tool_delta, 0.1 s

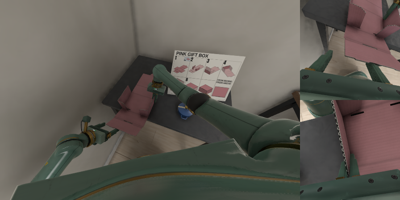R 30 584 397, -13 94 -32, -94 -1 35, 2. L -226 553 194, 34 71 61, 93 -15 -34, 90. Base. Camera 1461, 0 82 57, 100 0 0

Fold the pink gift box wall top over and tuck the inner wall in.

R499499503501500499499 L519501497497498498503
